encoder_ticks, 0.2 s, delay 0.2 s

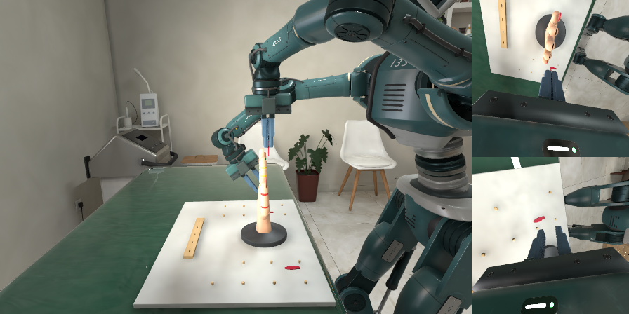R joints 88 18 -121 61 -54 90 -57, 449 -157 112, -57 0 -82, -82 -1 57, 22. L joints 115 24 -107 100 112 -81 -18, 432 63 307, -1 0 -100, -100 -3 1, 1. Torso joints 430. Base. Camera 478 810 452, 5 -97 -24, -100 -4 -4
3053,2253,667,2738,1438,3073,1401,22,3353,2321,831,3180,3322,1131,1844,1,430,0,0,2048

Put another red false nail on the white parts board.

3246,2339,678,3002,1401,2985,1555,24,3252,2411,787,3179,3340,1117,1742,0,430,0,0,2048
